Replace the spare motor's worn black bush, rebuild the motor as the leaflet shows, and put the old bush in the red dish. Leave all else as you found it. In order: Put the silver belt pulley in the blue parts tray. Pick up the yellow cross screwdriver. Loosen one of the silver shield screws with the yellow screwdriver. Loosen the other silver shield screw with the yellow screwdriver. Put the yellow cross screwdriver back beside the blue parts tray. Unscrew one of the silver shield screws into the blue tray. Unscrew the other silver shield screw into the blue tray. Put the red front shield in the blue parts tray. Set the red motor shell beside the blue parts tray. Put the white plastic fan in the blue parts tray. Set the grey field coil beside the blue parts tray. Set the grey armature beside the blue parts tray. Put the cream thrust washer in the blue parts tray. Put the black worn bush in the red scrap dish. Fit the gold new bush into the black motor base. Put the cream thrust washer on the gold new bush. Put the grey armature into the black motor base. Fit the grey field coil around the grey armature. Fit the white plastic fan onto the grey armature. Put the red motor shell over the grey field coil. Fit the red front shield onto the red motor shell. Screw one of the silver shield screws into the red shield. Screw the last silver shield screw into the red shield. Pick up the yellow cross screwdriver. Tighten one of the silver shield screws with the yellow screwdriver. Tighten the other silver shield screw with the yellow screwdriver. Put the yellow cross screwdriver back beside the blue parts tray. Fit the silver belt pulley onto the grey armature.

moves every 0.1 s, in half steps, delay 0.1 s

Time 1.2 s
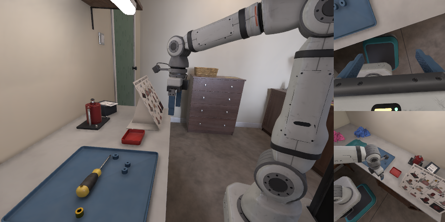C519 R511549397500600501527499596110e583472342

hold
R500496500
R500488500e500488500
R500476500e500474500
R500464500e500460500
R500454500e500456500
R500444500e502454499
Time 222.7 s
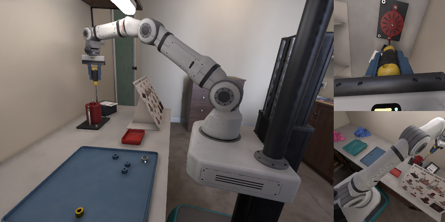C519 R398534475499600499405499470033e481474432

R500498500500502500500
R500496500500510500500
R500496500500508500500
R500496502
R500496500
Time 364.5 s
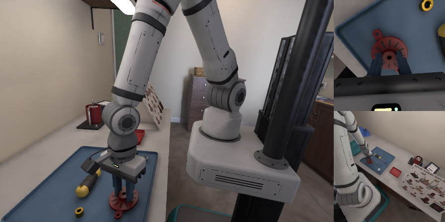C519 R475593334500600500410500543029e507449356

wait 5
R502500500500500500517
hold
hold
hold
hold
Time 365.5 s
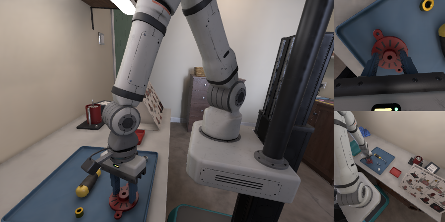C519 R476593333500600500410500543046e507449356

hold
R500488500500500500540
R500474502500500500540
R500456502500500500540
R496446503502500502540
R487438519502500502538
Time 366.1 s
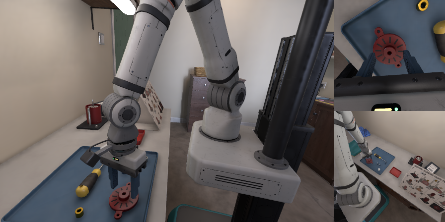C519 R475585334499600500410499543067e512444360

R476438539
R466450561
R456468575
R452476584
R450476584
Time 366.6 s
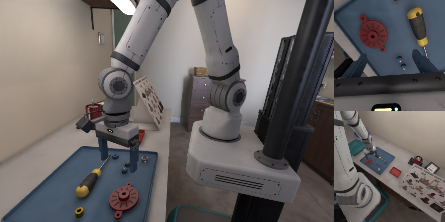C519 R466574349499600500410499543096e515439372

R449474580
R448476576
R449478578
R451480580
R453480581
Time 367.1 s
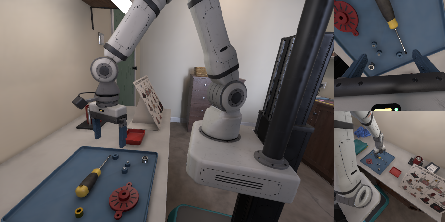C519 R454568369499600500410499543096e513438383

R454478583
R456478583
R455478581
R453478581
R451478582
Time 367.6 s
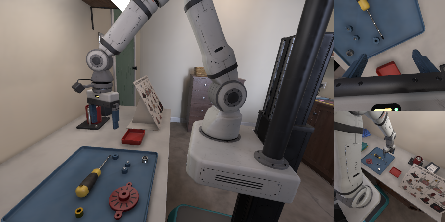C519 R442562390499600500410499543096e510439392

R451478582
R451478582
R451480582
R452482584
R452484585
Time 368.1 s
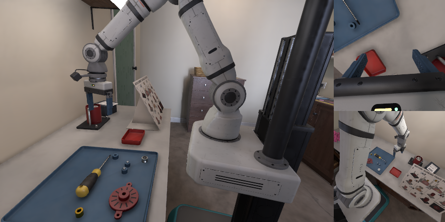C519 R429557411499600500410499543096e504443400

R452486587
R450488588
R450490588
R452490587
R454488585
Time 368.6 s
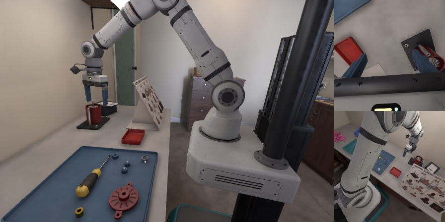C519 R417554433499600500410499543096e496450410

R456488583
R456492583
R459492580
R462492572
R466494561
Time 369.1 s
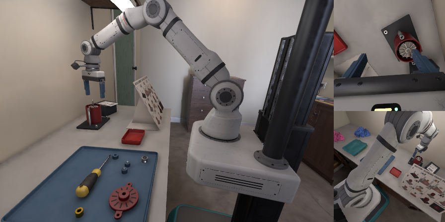C519 R406552453499600500410499543096e487460421

R470500552
R476512539
R482520525
R486528513
R489532506
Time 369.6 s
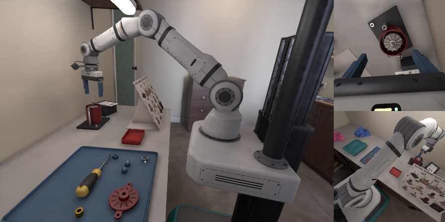C519 R400555462499600501410499543096e482469426

R492534501500500500500
R494534501
R494528501
R494520499
R498512498
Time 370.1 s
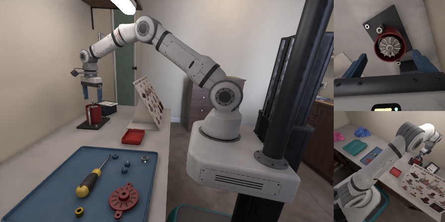C519 R398563462499600501410499543096e479473427

hold
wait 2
R500498500
R500504500
R500514500
R500526498
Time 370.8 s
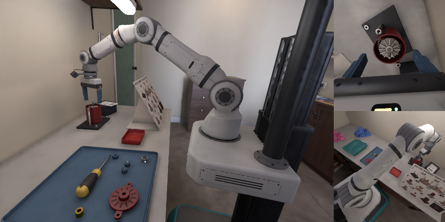C519 R398564462499600501410499543096e479474427

R500530498
R500532498
R500534498
R500534498
R500532498
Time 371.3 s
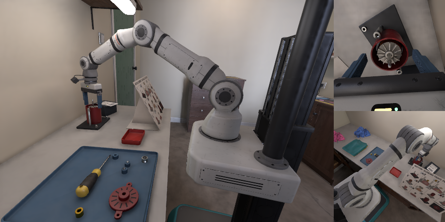C519 R398572462499600501410499543096e477477427

R502528500
R502522500
R500514502
hold
hold
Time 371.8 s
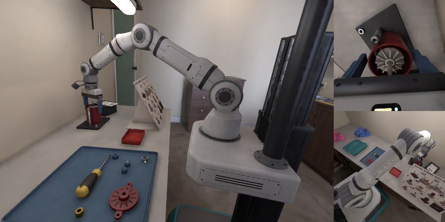C519 R398578462499600501410499543096e476480428

hold
R500498500500500500460
R500498500500500500460
R500500500500500500460
hold
R502500500500500500460
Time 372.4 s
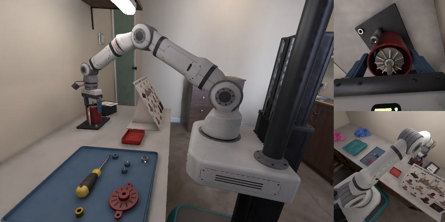C519 R398578462499600501410499543080e476480428

R502498500500500500460
R500498500500500500490
R500498500500500500490
R500498500500500500490
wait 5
R502494500
R502488500
R502484500
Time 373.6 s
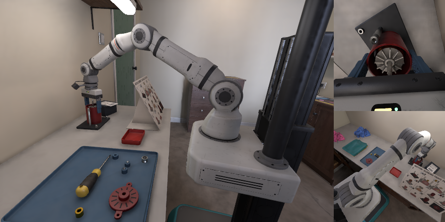C519 R398577462499600501410499543080e476479428

R502484500
R500486500
R500486500
R502484500
R502484500
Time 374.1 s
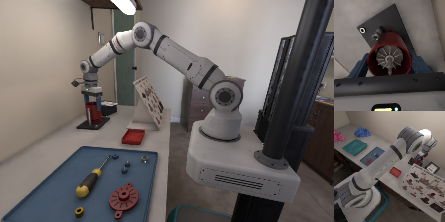C519 R398574462499600501410499543080e477477428

R500486500
R500486500
R500484500
R500484500
R500484500
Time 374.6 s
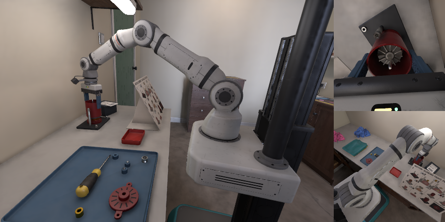C519 R398570462499600501410499543080e478476427

R500486500
R502486500
R502486500
R500486500
R500486500
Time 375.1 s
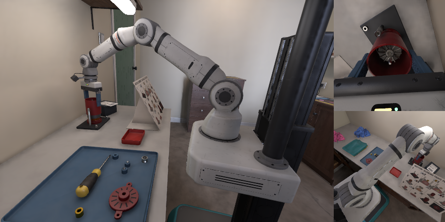C519 R398567462499600501410499543080e478475427

R500486500
R502486500
R502486500
R502486500
R500486498
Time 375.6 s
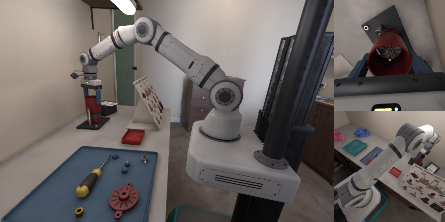C519 R398564462499600501410499543080e479474427

R500486498
R500486500
R500484500
R500486502
R500488500
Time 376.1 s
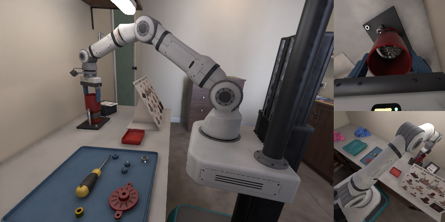C519 R398561462499600501410499543080e480473426

hold
hold
R500498500
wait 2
R502490500
R502478500
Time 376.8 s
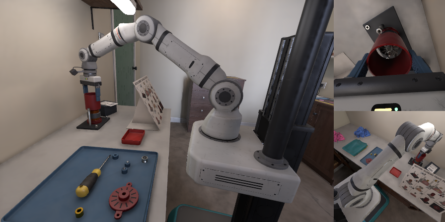C519 R398560462499600501410499543080e480472426

R502462500
R502450502
R500442500
R500438500
R503440493
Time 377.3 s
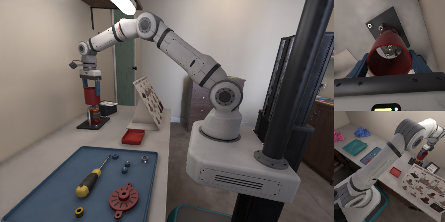C519 R398549462499600501410499543080e482469425

R506444487
R513458467
R519478444
R525494423
R530502414
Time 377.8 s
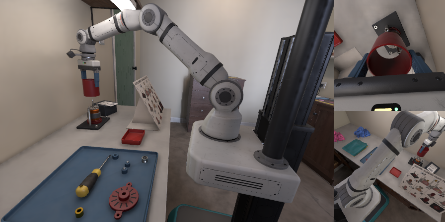C519 R401540454499600501410499543080e487460419

R533504411
R533502411
R533502411
R533506411
R529516412
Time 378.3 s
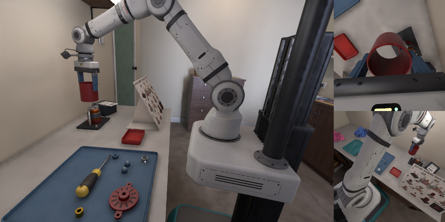C519 R409541432499600501410499543080e495450408

R525526412
R526534414
R526536416
R528540418
R527544420
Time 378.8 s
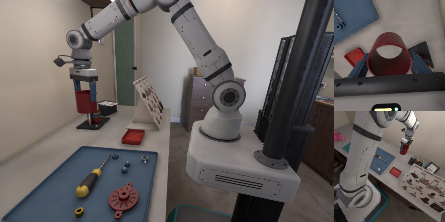C519 R416549410499600501410499543080e498446399

R527546420
R526542418
R526538418
R525536421
R522534427
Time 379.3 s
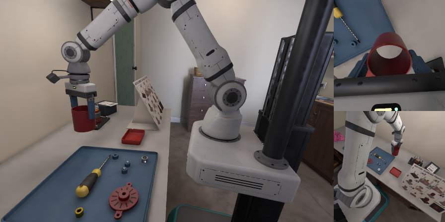C519 R423560389499600501410499543080e498447390

R519532436
R516532453
R511538468
R505542483
R503542491
